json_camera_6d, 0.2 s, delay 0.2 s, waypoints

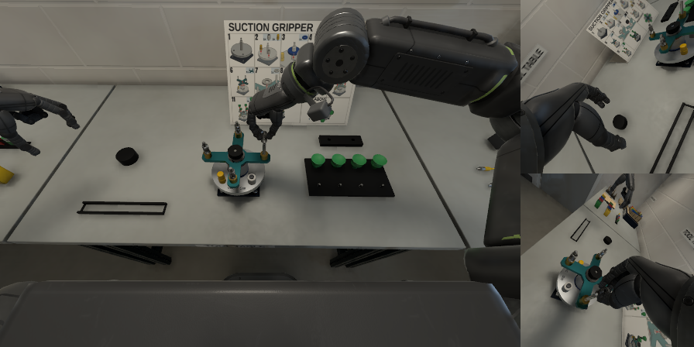R 10 -85 412, 0 53 85, -97 -21 14, 7, tips 12 30 105, 20 49 105, 5 49 105, -8 35 50, -18 34 45. L -398 -72 366, 0 54 84, -42 76 -49, 64, tips 12 -1 105, 20 -78 105, 5 -78 105, -9 -34 56, -18 -33 50. Base. Head 0 57. Camera 492, 0 -54 -84
{"right": {"position": [0.010, -0.085, 0.412], "rotation": [-0.254, 0.818, -0.516, -0.967, -0.213, 0.139], "gripper": 0.007, "thumb": [0.012, 0.030, 0.105], "index": [0.020, 0.049, 0.105], "middle": [0.005, 0.049, 0.105], "ring": [-0.008, 0.035, 0.050], "little": [-0.018, 0.034, 0.045]}, "left": {"position": [-0.398, -0.072, 0.366], "rotation": [0.906, 0.356, -0.229, -0.423, 0.762, -0.490], "gripper": 0.064, "thumb": [0.012, -0.001, 0.105], "index": [0.020, -0.078, 0.105], "middle": [0.005, -0.078, 0.105], "ring": [-0.009, -0.034, 0.056], "little": [-0.018, -0.033, 0.050]}, "base": [0.000, 0.000, 0.000], "head": [0.001, 0.999]}

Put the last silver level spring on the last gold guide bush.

{"right": {"position": [0.011, -0.082, 0.415], "rotation": [-0.254, 0.818, -0.516, -0.967, -0.213, 0.139], "gripper": 0.000, "thumb": [0.013, 0.038, 0.102], "index": [0.020, 0.046, 0.104], "middle": [0.005, 0.045, 0.104], "ring": [-0.008, 0.035, 0.050], "little": [-0.018, 0.034, 0.045]}, "left": {"position": [-0.399, -0.072, 0.367], "rotation": [0.906, 0.356, -0.228, -0.423, 0.762, -0.490], "gripper": 0.065, "thumb": [0.012, -0.001, 0.105], "index": [0.019, -0.078, 0.105], "middle": [0.005, -0.078, 0.105], "ring": [-0.009, -0.034, 0.056], "little": [-0.018, -0.033, 0.050]}, "base": [0.000, 0.000, 0.000], "head": [-0.007, 0.996]}
